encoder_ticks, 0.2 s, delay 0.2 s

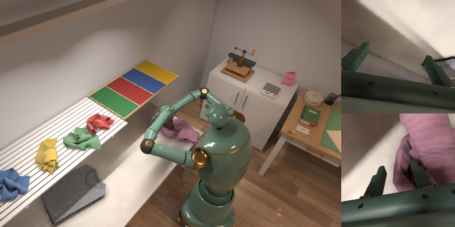R joints 120 6 -112 85 107 -81 128, 603 5 861, 37 -3 -93, -37 -92 -12, 49. L joints 123 38 -90 115 127 -132 -24, 544 199 1000, 41 29 -86, -58 82 0, 107. Torso joints 193. Base. Camera -240 1045 2302, 42 -57 -70, -75 -65 8
3415,2113,771,3016,3268,1128,3499,49,3446,2484,1030,3352,3490,544,1773,107,193,0,0,2048

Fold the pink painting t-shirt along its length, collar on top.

3374,2106,761,2984,3228,1154,3482,49,3446,2484,1029,3352,3490,544,1773,108,193,0,0,2048
